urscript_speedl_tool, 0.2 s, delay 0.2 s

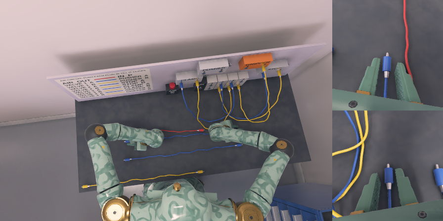R 389 1273 186, 68 72 16, 23 0 -97, 26. L -202 1274 127, -71 71 1, 2 1 100, 26. Base. Camera 1305, 0 97 23, 100 0 0

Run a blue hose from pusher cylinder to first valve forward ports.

speedl(in_tool([-0.007, -0.002, 0.007, -0.02, 0.00, 0.00]), a=5) # right
rq_move(194) # right
speedl(in_tool([-0.005, 0.000, 0.008, 0.00, 0.00, 0.00]), a=5) # left
rq_move(195) # left
set_base([0.000, 0.000, 0.00])
